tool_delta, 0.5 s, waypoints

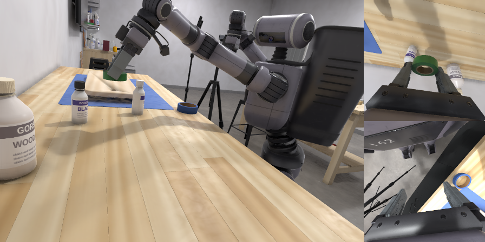R 232 24 1092, 0 100 0, -42 0 -91, 94. L -176 77 602, -46 87 -15, 32 0 -95, 61. Camera 1169, 4 30 95, 99 -14 0

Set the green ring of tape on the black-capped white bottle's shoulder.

R500500500 L416436541509500515490
